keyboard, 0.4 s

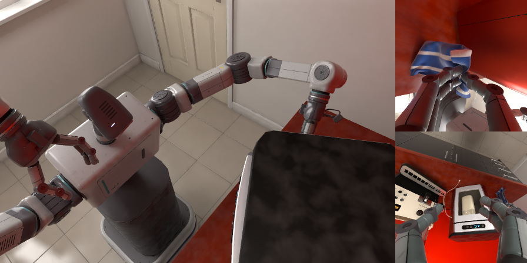R -301 506 300, 47 87 -18, 36 0 93, 69, tips 0 -44 146, 12 43 146, -12 43 147. L 265 776 527, -30 74 -61, -33 -67 -66, 0, tips 0 8 146, 12 -5 146, -12 -5 146. Camera 1868, -7 78 62, 100 9 0

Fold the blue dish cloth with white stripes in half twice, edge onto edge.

L> d16 r37 w34 k5 j2
